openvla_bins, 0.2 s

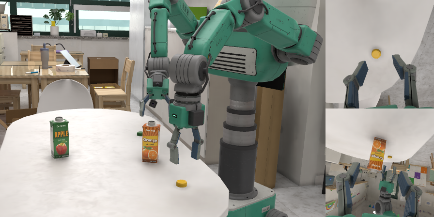R -20 13 1240, -3 72 -70, 100 3 -2, 76. L 56 119 988, -3 97 22, 83 -10 54, 52. Base. Camera 401, 3 -98 -22

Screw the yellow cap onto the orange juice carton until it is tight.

126 149 110 110 139 132 167 125 141 126 128 124 126 114 128 128 128
